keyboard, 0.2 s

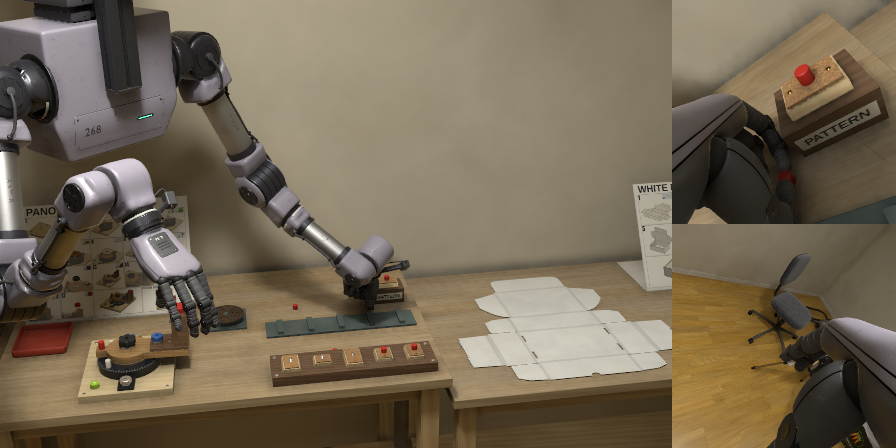R -254 637 1182, 0 100 0, 76 0 -65, 96, tips 15 -12 123, 26 105 124, 5 106 125, -16 106 122, -40 102 103. L 55 1036 1930, 0 100 0, 31 0 -95, 1, tips 15 -34 109, 22 -57 110, 5 -44 74, -11 -40 66, -27 -38 59. Base. Camera 1879, -1 38 92, 100 2 0

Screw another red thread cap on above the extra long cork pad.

L> x1 thumb 1 -2 -2 index 0 1 -2 middle 0 0 -2 ring 0 0 -2 little 0 0 -2
